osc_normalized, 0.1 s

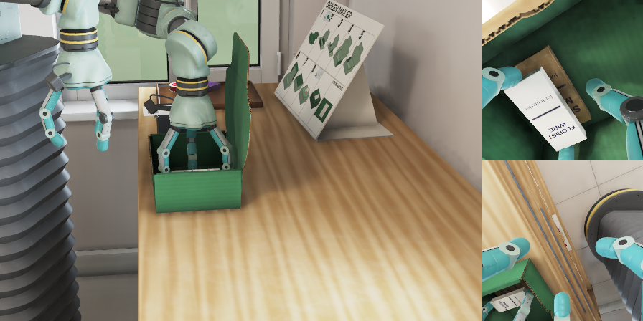R 444 -239 950, 0 0 -100, -87 50 0, 74, tips 0 -45 147, 39 23 146, -39 22 147. L 559 -35 830, 0 -1 -100, -42 91 -1, 86, tips 0 36 153, 50 -23 147, -56 -27 148. Base. Camera 1042 -1345 1355, -27 90 -34, 96 28 0

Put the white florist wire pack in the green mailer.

[0.000, 0.000, 0.000, 0.000, 0.000, 0.000, -0.04, 0.000, 0.000, 0.000, 0.000, 0.000, 0.000, 0.000, 0.000, 0.000, -0.002, 0.001, -0.008, 0.000, 0.000, 0.000, 0.00, 0.000, 0.000, 0.000, 0.000, 0.000, 0.000, 0.000, 0.000, 0.000, 0.000, 0.000, 0.000]
